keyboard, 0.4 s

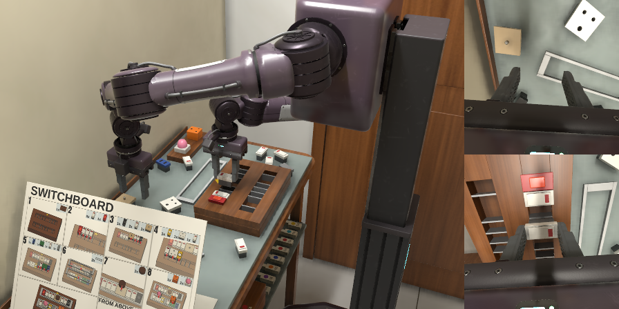R -25 816 1192, 0 100 0, -92 0 39, 44. L -268 818 1123, 0 100 0, 89 0 -45, 60. Base. Camera 935, -1 53 85, 100 1 0

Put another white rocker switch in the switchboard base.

R> a4 f3 s10 x10
